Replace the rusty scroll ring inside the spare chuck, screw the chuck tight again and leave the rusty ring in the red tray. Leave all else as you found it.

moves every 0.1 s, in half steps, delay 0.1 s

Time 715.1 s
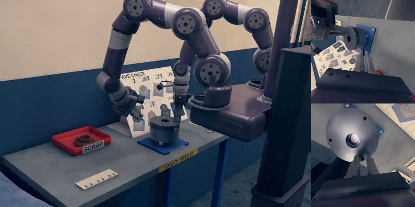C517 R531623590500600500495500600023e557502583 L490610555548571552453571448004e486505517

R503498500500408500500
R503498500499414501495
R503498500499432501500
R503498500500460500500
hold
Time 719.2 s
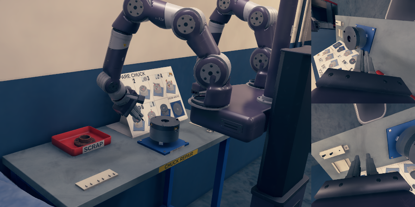C517 R560621620500600499425499434020e575497603 L490610555548571552453571448004e486505517

R569526556503494500500
R569526556503494500500
R569526558501494499500
R568526560501494499500
R562530554503494497500
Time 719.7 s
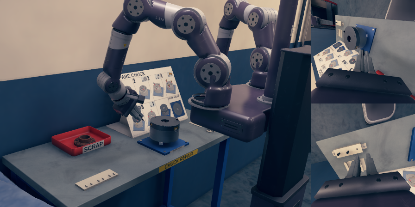C517 R578627635499600499429498430020e586503616 L490610555548571552453571448004e486505517

R553534544503494497500
R536540529501496499500
R522542518501496499500
R513536507
R504526502
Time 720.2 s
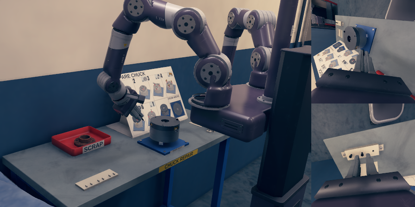C517 R588638643500600499432499426020e593512626 L490610555548571552453571447004e486505517

R501516499
R501508499
R501502501501500501500
hold
hold
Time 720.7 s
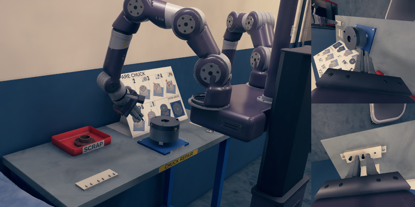C517 R588641644500600500432500427020e593516628 L490610555548571552453571447004e486505517

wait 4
R500498497
hold
R500498497
hold
hold
R501502499500500500503
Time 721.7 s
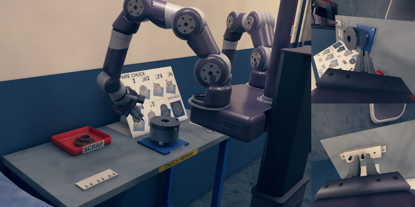C517 R588641643500600500432500426020e593516627 L490610555548571552453571447004e486505517

R503506500
R503508500500500500495
R503508500500500500494
R501506499
R501506499
